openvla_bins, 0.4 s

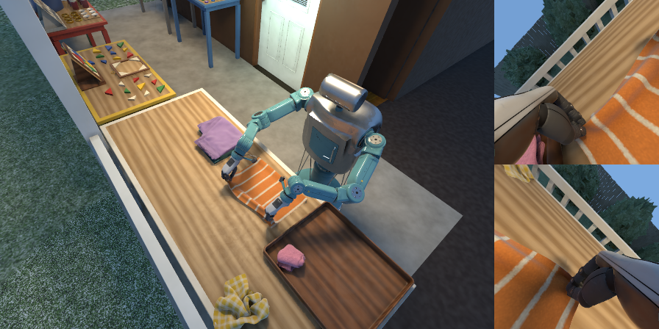R -94 76 1386, -4 64 77, -80 44 -41, 0, tips 16 42 123, 22 45 123, 5 50 125. L 114 252 1244, -5 64 76, 80 -44 42, 0, tips 13 -37 124, 20 -50 125, 5 -51 125. Base. Camera 1970, 4 -64 -77

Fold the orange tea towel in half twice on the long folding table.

148 104 122 125 125 131 0 128 128 128 128 128 128 128 128 128 145 110 124 126 126 130 0 128 128 128 128 128 128 128 128 128 128 128 128
